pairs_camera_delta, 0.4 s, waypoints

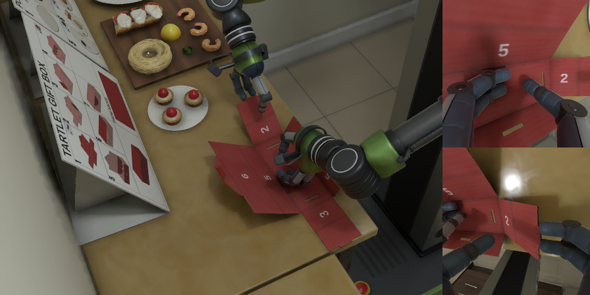R 75 -91 1276, 18 81 56, -39 -47 79, 50, tips 0 -34 129, 12 33 127, -12 34 127. L 132 34 1220, -35 26 90, -27 -95 18, 18, tips 0 17 145, 12 -16 147, -12 -20 146. Base. Camera 1014, -7 -62 -78

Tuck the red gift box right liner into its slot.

R: position x=+10 y=+17 z=+1 rotation rx=-1.7 ry=+1.2 rz=-1.0 grip=-6 thumb thumb_x=+0 thumb_y=+0 thumb_z=+0 index index_x=+0 index_y=-2 index_z=+4 middle middle_x=+0 middle_y=-8 middle_z=+5 | L: position x=+2 y=+7 z=+10 rotation rx=+1.0 ry=-0.5 rz=+0.2 grip=+11 thumb thumb_x=+0 thumb_y=+0 thumb_z=+0 index index_x=+0 index_y=+0 index_z=+0 middle middle_x=+0 middle_y=-20 middle_z=+6 | base forward=+0 left=+1 turn_left=+0.1
